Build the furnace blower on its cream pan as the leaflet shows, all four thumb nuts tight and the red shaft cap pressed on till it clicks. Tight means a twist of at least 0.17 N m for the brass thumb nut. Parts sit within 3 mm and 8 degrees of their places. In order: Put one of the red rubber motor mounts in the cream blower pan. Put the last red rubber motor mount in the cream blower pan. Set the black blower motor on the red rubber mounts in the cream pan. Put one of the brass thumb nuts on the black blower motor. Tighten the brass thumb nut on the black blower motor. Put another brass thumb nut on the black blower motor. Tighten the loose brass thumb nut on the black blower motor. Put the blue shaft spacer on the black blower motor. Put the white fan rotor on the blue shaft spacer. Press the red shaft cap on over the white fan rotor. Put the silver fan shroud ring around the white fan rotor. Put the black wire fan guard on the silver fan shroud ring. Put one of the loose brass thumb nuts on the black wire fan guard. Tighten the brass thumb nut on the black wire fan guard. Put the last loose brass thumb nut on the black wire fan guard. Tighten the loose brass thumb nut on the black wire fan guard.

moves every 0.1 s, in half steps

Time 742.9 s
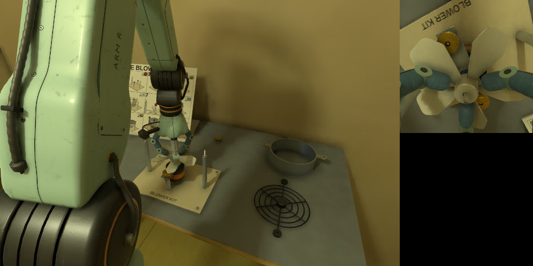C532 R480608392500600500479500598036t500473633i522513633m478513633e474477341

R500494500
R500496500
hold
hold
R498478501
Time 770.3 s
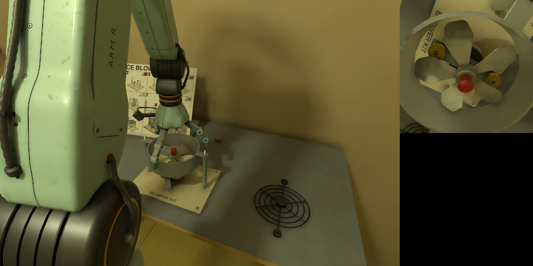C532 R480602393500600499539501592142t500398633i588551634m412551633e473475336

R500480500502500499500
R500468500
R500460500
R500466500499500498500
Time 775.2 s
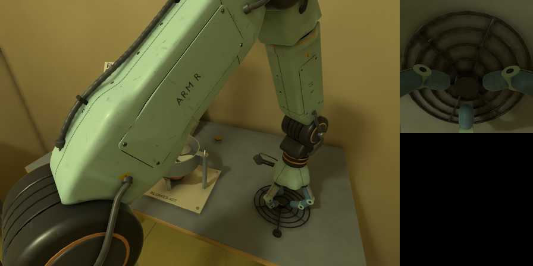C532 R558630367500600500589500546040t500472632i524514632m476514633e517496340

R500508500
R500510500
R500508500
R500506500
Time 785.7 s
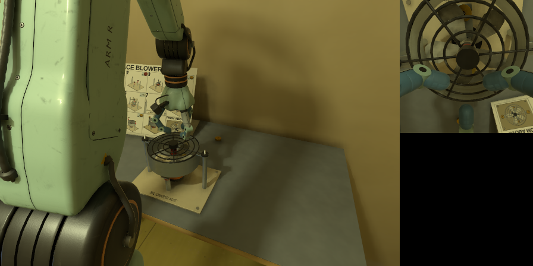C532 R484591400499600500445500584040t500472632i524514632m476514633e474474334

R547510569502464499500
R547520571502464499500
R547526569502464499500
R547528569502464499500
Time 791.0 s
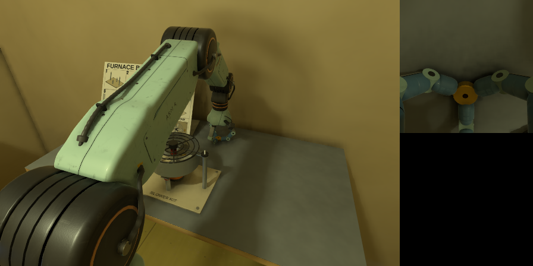C532 R518633451500600500400500508021t500481631i516509630m484509630e493531379

Rt500500499i497498499m503498499
Rt500505498i491495496m509495496
Ri492495496
R500494500
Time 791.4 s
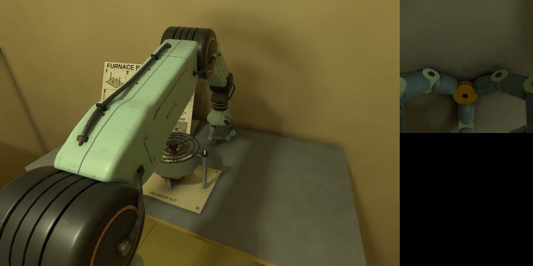C532 R518633451500600500400500508020t500481631i515508631m485508631e493531379

R498480496500498500500t500505498i493496496
R498460490500496500500
R494442476500490500500t500505497
R491432458500482500500
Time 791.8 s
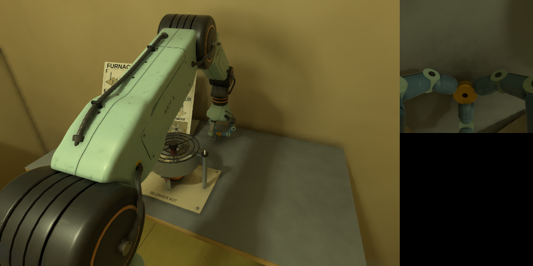C532 R517625449500600500400500504019t500481632i515508631m485508631e493523376

R486430441500474500500
R482434427500468500500
R481440419498466501500
R481448419498464501500
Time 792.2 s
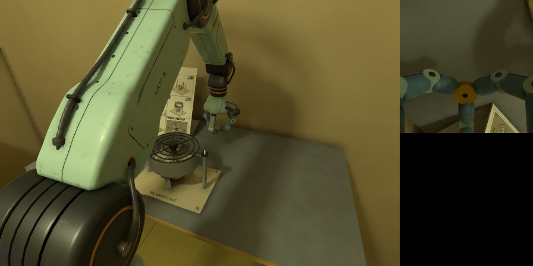C532 R514611434500600501402500482019t500481631i515508631m485508631e490502364

R481454419498464501500
R480458417498464501500
R480458417498464501500
R480458417498464501500
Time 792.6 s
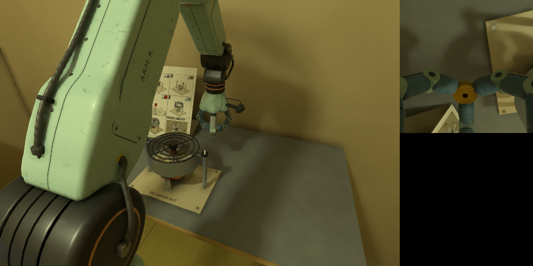C532 R510602416500600501410501456019t500481631i515508631m485508631e486487351

R480458417498464501500
R480460417498464501500
R480464417498464501500
R482470421498464501500
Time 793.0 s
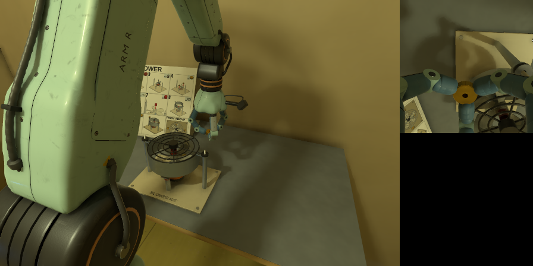C532 R506593397500600501425501434019t500481631i515508631m485508631e481475335

R483482425498466501500
R486496436498472501500
R490514456498480501500
R494522476497490499500
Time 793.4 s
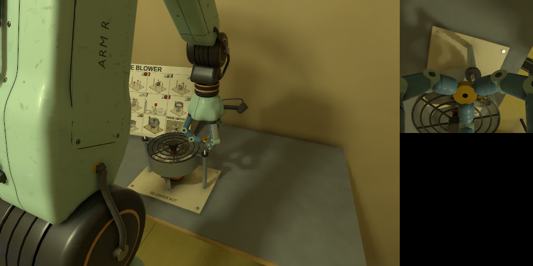C532 R503592384500600501441500420019t500481631i515508631m485508631e478471326

R499516492497496499500
hold
hold
hold
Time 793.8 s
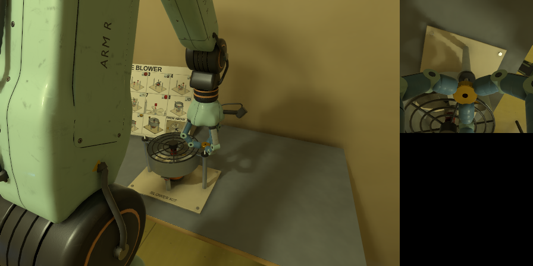C532 R503594383500600500442500418019t500481631i515508631m485508631e478471326

R497502499
R497504497503500501500
R499506498
R502506499
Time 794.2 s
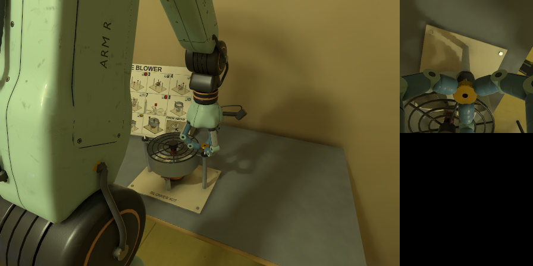C532 R502595382500600501442500418019t500481631i515508631m485508631e478471326

R500506500
R500506500
R500508500
R500508500
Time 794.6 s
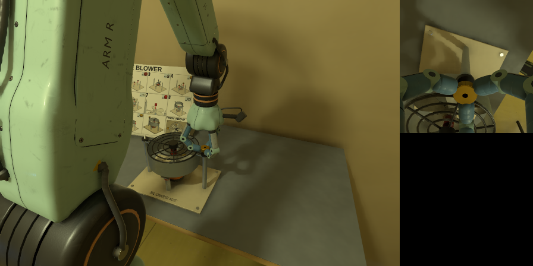C532 R502597382500600501442500418019t500481631i515508631m485508631e479471327

R500506500t500505497i493497497m507495496
R500504500
R500504500
R500504500
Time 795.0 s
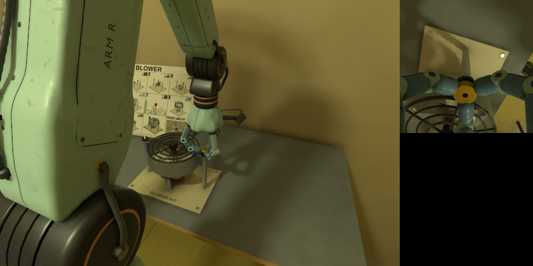C532 R502598382500600501442500418019t500481631i515509632m485508631e479472328

R500504500
R499506498
hold
R500498500
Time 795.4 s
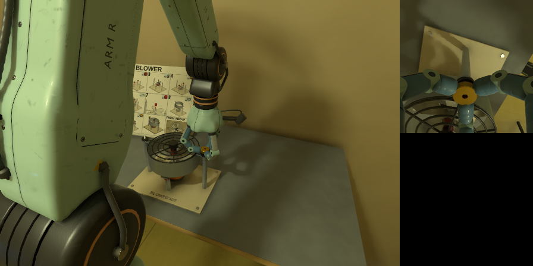C532 R502598382500600501442501418019t500481631i514509631m485508631e479472328

hold
hold
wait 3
R500502500500532500500
R500502500500568500500
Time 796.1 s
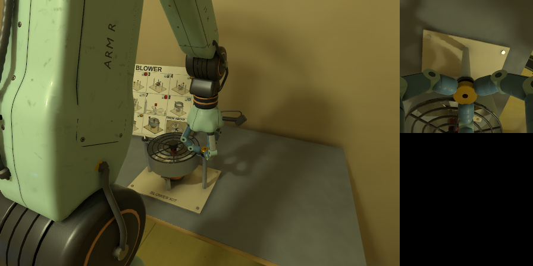C532 R502598382500600501429501429019t500481631i515509631m485508631e479472328

R500500500500594500500
R500500500498608501500
R500502500498616501500
R500502500499618498500
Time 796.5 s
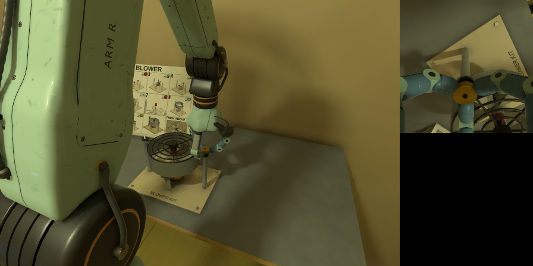C532 R502598383500600501400500504019t500481631i515509631m485508631e479472328

R499500498499618498500
R499500498500618500500
R499502498498618501500
R499502498498618501500
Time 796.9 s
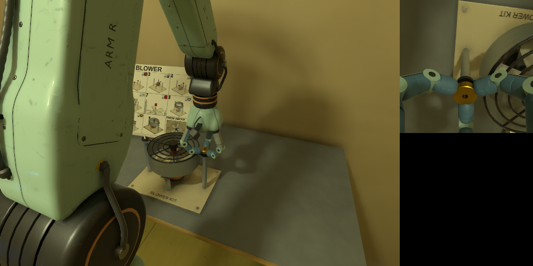C532 R502598383501600500439500579019t500481631i514509631m485508632e479472329

R499502498500620500500
R501500497500620500500
R501500497500618500500i494495497m508496495
R499502498500618500500
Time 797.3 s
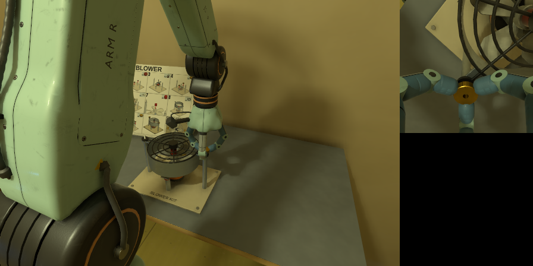C532 R503598383501600500524500597019t500482631i515508632m485509631e479472329

R499502498498616501500
R499502498498618501500
R499502498499618498500
R499500498499616498500
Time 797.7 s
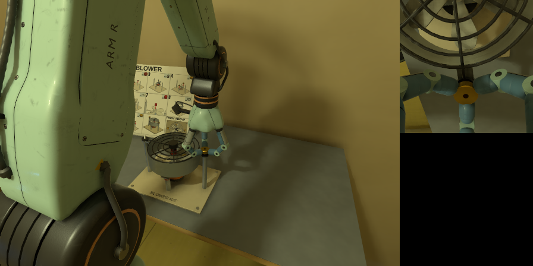C532 R503598383500600499591500542019t500482631i515508632m486509631e479472329

R497500499500616500500i492497496
R497502499500616500500
R499502498500618500500
R497502499500618500500
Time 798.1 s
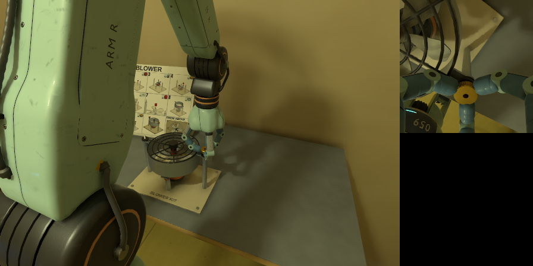C532 R503598382499600500590501456019t500482631i515508632m486509631e479472329

R497500499497616499500
R499500498497618499500
R497502499500616500500
R497502499500614500500
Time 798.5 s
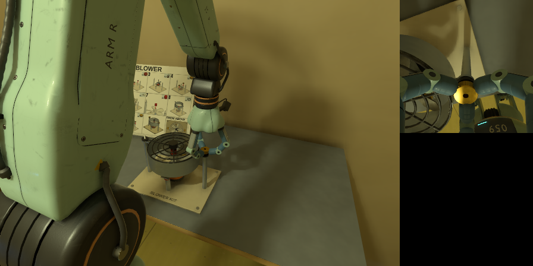C532 R503598382499600500524501403019t500481631i515508632m486509631e479472329

R499502498499600498500
R498502501499582498500
R498500501500546500500
R500500500500516500500i492497495m506495496
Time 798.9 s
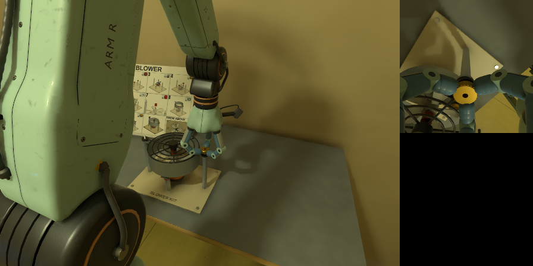C532 R503598382500600501475500403019t500481631i515508632m486509631e479472328

hold
R500502500500500500500
Rt500504498i494497497m505496497
Rt500501499i498499499m502499499
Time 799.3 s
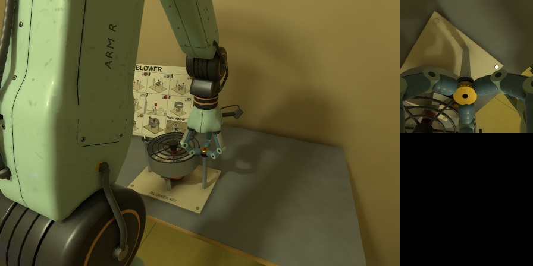C532 R503598382500600500475500403019t500481631i515508631m485508631e479472329

R500500500500494500500t500499500i501500500m499501500
R500500500500466500500t500497500i503502500m498502500
R500502500500434500500t500495500i504502500m496503500
R500502500501408502500m497502500
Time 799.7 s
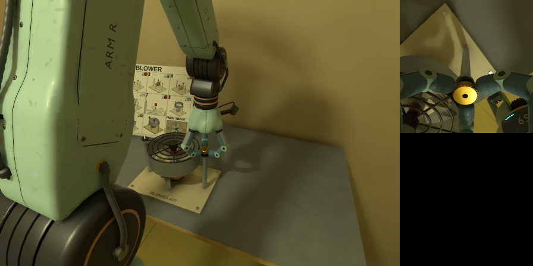C532 R503599382500600500509500400027t500477631i518510632m482510631e479472329

R500500500501390502500t500498500i503502500m497502500
R500500500500384500500t500500501i503502501m497501501
R500500500502382499500t500500501
R500500500501380502500m498501501
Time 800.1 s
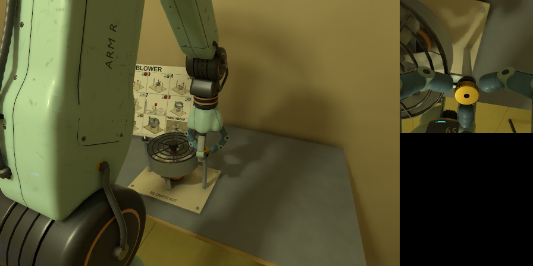C532 R502599382500600500582500443032t500476632i521512632m479512632e479472329

R500500500501382502500
R500500500501382502500
R500500500500384500500
R500500500502382499500
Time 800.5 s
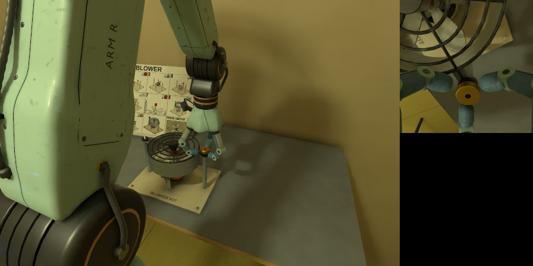C532 R503599382500600499596500528033t500475632i521512632m479512632e479472329

R498500501501382502500
R500500500501380502500
R501500502501382502500
R500500500500382500500
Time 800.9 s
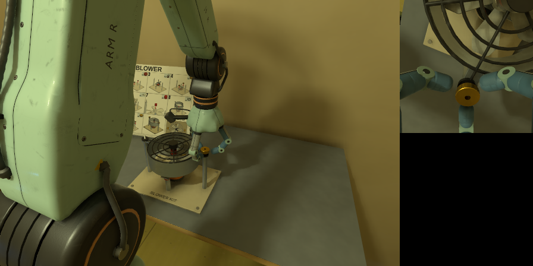C532 R503599382500600500538500593033t500475632i521512632m479512632e479472329

R500500500500380500500
R500500500501380502500
R500500500501380502500
R500500500502382499500
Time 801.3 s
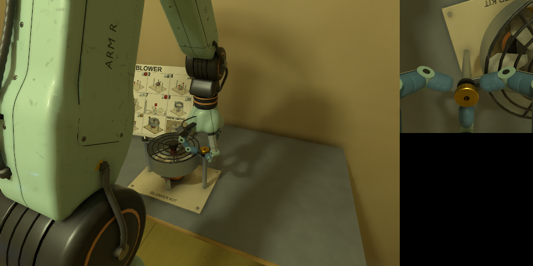C532 R503599382500600500451500587033t500475632i521512632m479512632e479472329

R500500500502382499500
R499500498500382500500
R500500500500380500500
R500500500500384500500
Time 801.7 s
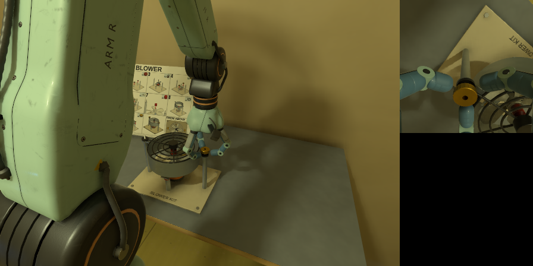C532 R503599382501600501401500516033t500475632i521512632m479512632e479472328

R500500500501382502500
R500500500501382502500
R500500500500386500500
R500500500502400499500
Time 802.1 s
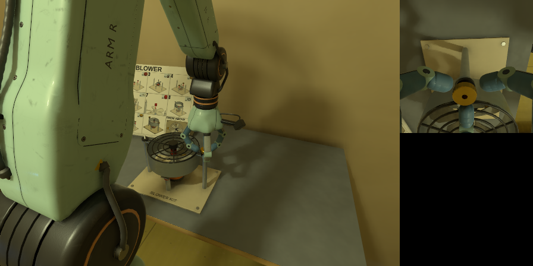C532 R502599382500600500424500435033t500475632i521512632m479512632e479472329

R500500500502420499500
R500500500500454500500
R500500500
R500500500500498500500
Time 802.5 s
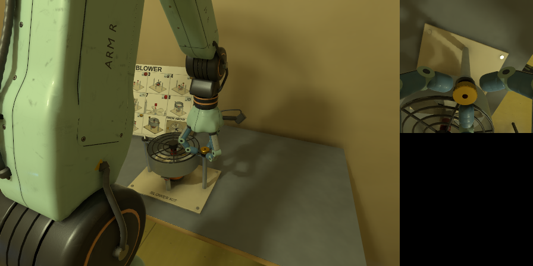C532 R502599382500600500446500416033t500475632i521512632m479512632e479472329

hold
Rt500505500i496498500m504498500
hold
Ri496498500m504498500
Rt500498500i496498500m504498500
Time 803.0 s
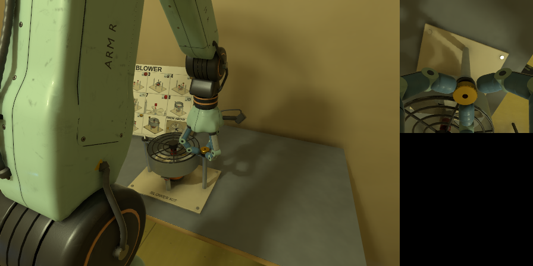C532 R502598382500600501446500416026t500479632i518510632m482511632e479472329

R499500498500506500500i496498500m504498500
R499500498500534500500t500499500i499500500m500499500
R500500500500566500500t500508497i491495494m509495494
R501500502500592500500t500515491i483490485m517490485
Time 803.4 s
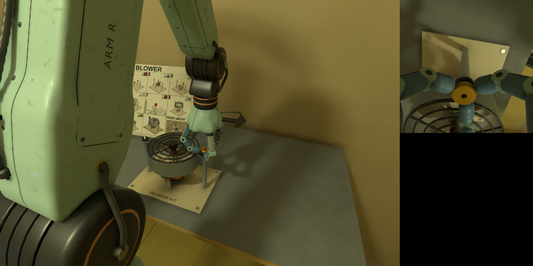C532 R502598382500600501426500432021t500479632i515509632m485509632e479472328

R501500502500610500500t500519487i478487479m523487479
R500498500498618501500t500516489i480488482m520487482
R502498499498616501500t500514491i481489484m519488484
R501498497499618498500i482490485m518488485
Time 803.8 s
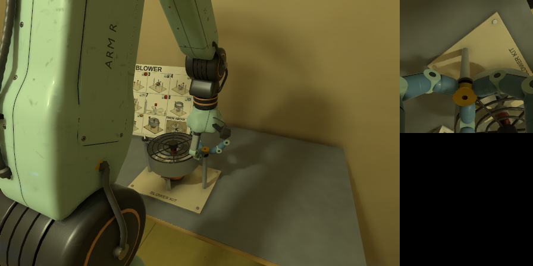C532 R502599383500600501401500511018t500482631i514508630m486509630e479472329

R501498497499620498500t500513492i482490486m517488486
R501498497498618501500t500512493i483491487m516489487
R501498497498618501500i484491488
R500498496500618500500t500511493m516489488
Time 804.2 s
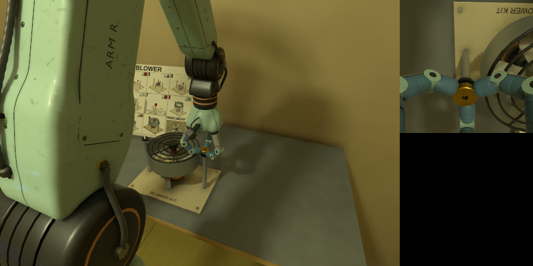C532 R502599383501600500447501585018t500482631i513509631m486509631e479472329

R500498496500618500500i485491488m515490488
R500498496500620500500t500510494i485491489
R500498496500618500500m514490489
R500498496500618500500
